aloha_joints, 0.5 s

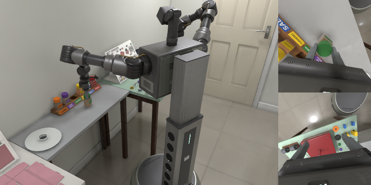R joints -35 130 32 137 -59 14 145, 371 -369 262, 0 0 -100, -31 95 0, 110. L joints 101 43 -126 97 -60 4 -151, 520 366 96, 0 0 -100, -91 40 0, 45. Torso joints 753. Base. Camera -904 927 996, 70 -51 -51, -59 -81 0
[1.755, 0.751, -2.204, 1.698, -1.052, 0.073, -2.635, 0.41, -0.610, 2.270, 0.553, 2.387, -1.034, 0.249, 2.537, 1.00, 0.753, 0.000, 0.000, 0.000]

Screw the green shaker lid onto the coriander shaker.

[1.667, 0.780, -2.051, 1.673, -1.154, 0.029, -1.586, 0.30, -0.622, 2.268, 0.551, 2.388, -1.030, 0.236, 2.536, 1.00, 0.756, 0.000, 0.000, 0.000]
